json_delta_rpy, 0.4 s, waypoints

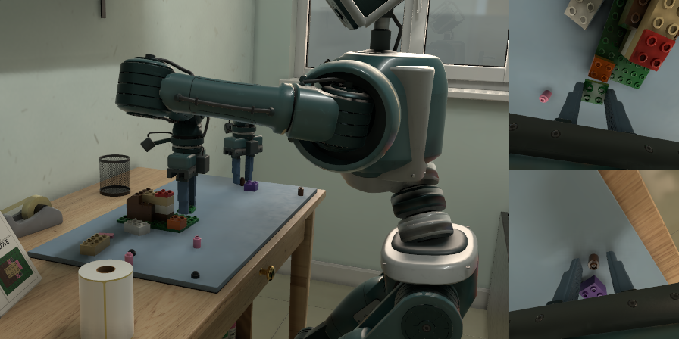R 434 -362 32, 0 0 -100, -42 -91 0, 36. L 402 58 72, -1 0 -100, 11 -99 0, 31. Base. Camera -134 1160 449, 32 -92 -23, -94 -34 4

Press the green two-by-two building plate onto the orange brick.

{"right": {"position": {"x": 0.0, "y": -0.1, "z": -0.1}}, "left": {"position": {"x": 24.9, "y": -1.8, "z": -10.9}, "rotation": {"roll": -0.1, "pitch": -0.4, "yaw": -6.3}, "grip": 0.00}, "base": {"forward": -0.1, "left": 0.0, "turn_left": 0.0}}
